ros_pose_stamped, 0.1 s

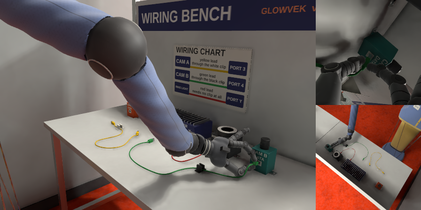R 866 -732 51, 78 -52 -35, 56 34 75, 63, tips 0 -19 176, 15 127 155, -15 6 173. Base. Camera 37 -1150 518, 63 73 -28, 76 -65 1
pose: {position: {x: 0.8657, y: -0.7320, z: 0.0506}, orientation: {x: 0.564, y: 0.597, z: 0.099, w: 0.562}}
gripper: {position: 0.0628}
thumb: {thumb_x: 0.0000, thumb_y: -0.0188, thumb_z: 0.1764}
index: {index_x: 0.0152, index_y: 0.1266, index_z: 0.1550}
middle: {middle_x: -0.0152, middle_y: 0.0064, middle_z: 0.1726}
base: {forward: 0.0000, left: 0.0000, turn_left: 0.000}

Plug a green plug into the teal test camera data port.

pose: {position: {x: 0.8626, y: -0.7317, z: 0.0509}, orientation: {x: 0.564, y: 0.597, z: 0.100, w: 0.562}}
gripper: {position: 0.0483}
thumb: {thumb_x: 0.0000, thumb_y: -0.0050, thumb_z: 0.1708}
index: {index_x: 0.0152, index_y: 0.1272, index_z: 0.1552}
middle: {middle_x: -0.0152, middle_y: -0.0089, middle_z: 0.1643}
base: {forward: 0.0002, left: -0.0002, turn_left: 0.000}
